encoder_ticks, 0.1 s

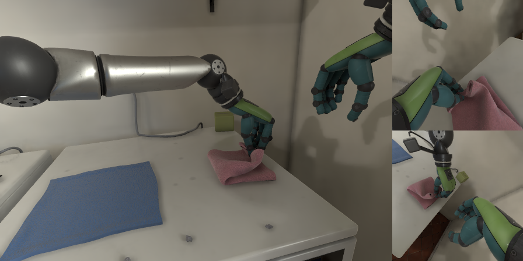R joints 77 19 -68 52 88 -63 -30, 723 -84 157, 0 1 -100, 56 83 1, 42, tips 15 18 124, 21 76 125, 4 75 125, -13 76 122, -27 78 109. L joints 67 14 -65 45 79 -54 -29, 725 68 41, -1 -1 -100, -64 77 0, 0, tips 14 -36 126, 21 -51 126, 4 -51 126, -13 -47 122, -27 -49 109. Camera 254 -90 269, 77 55 -33, 56 -82 -6
2925,2267,1280,2636,3044,1329,1701,42,15,18,124,21,76,125,4,75,125,-13,76,122,-27,78,109,2808,2208,1311,2562,2944,1437,1713,0,14,-36,126,21,-51,126,4,-51,126,-13,-47,122,-27,-49,109

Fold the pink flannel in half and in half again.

2925,2268,1280,2636,3043,1329,1702,42,15,18,124,21,76,125,4,75,125,-13,76,122,-28,77,109,2810,2190,1313,2533,2945,1443,1697,0,17,-58,118,20,-38,121,4,-46,123,-13,-48,122,-27,-49,109
